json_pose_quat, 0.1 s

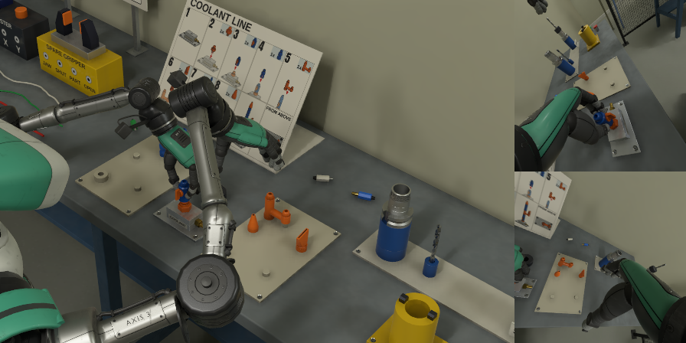R 558 -6 277, 0 0 -100, 100 0 0, 96, tips 15 -12 123, 21 106 124, 4 106 125, -13 107 122, -28 104 102. L 534 194 91, -1 0 -100, -51 86 1, 16, tips 16 -31 124, 24 -62 125, 5 -61 125, -10 -43 56, -22 -41 51. Camera -70 -1083 1249, 41 67 -62, 86 -50 3
{"right": {"position": [0.558, -0.006, 0.277], "rotation": [0.000, -0.707, -0.707, 0.000], "gripper": 0.096, "thumb": [0.015, -0.012, 0.123], "index": [0.021, 0.106, 0.124], "middle": [0.004, 0.106, 0.125], "ring": [-0.013, 0.107, 0.122], "little": [-0.028, 0.104, 0.102]}, "left": {"position": [0.534, 0.194, 0.091], "rotation": [0.007, 0.263, -0.965, -0.002], "gripper": 0.016, "thumb": [0.016, -0.031, 0.124], "index": [0.024, -0.062, 0.125], "middle": [0.005, -0.061, 0.125], "ring": [-0.010, -0.043, 0.056], "little": [-0.022, -0.041, 0.051]}}

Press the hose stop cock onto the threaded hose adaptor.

{"left": {"position": [0.535, 0.194, 0.089], "gripper": 0.001, "thumb": [0.020, -0.057, 0.115], "index": [0.021, -0.046, 0.119], "middle": [0.005, -0.050, 0.121], "little": [-0.021, -0.041, 0.051]}}
